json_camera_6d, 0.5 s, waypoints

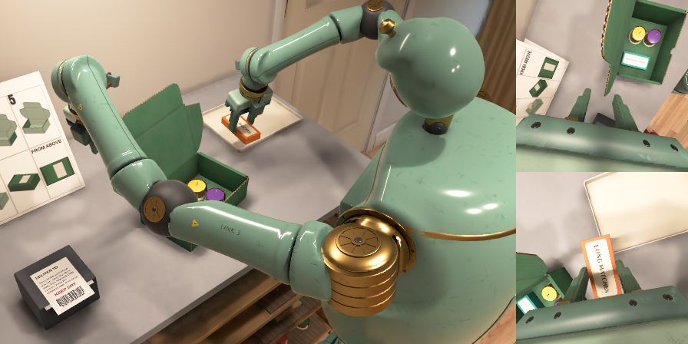R -43 -129 1384, -23 57 79, 79 -36 49, 49. L -318 -40 1088, -2 58 81, 83 46 -31, 40. Base. Camera 954, 8 -74 -67
{"right": {"position": [-0.043, -0.129, 1.384], "rotation": [-0.565, -0.736, 0.372, 0.793, -0.360, 0.491], "gripper": 0.049}, "left": {"position": [-0.318, -0.040, 1.088], "rotation": [0.554, -0.669, 0.495, 0.832, 0.460, -0.309], "gripper": 0.040}, "base": [0.000, 0.000, 0.000]}

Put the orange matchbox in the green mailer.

{"right": {"position": [-0.107, -0.037, 1.273], "rotation": [-0.731, -0.636, 0.249, 0.628, -0.483, 0.610], "gripper": 0.039}, "left": {"position": [-0.318, -0.040, 1.088], "rotation": [0.554, -0.669, 0.496, 0.832, 0.461, -0.308], "gripper": 0.040}, "base": [0.000, 0.000, 0.000]}
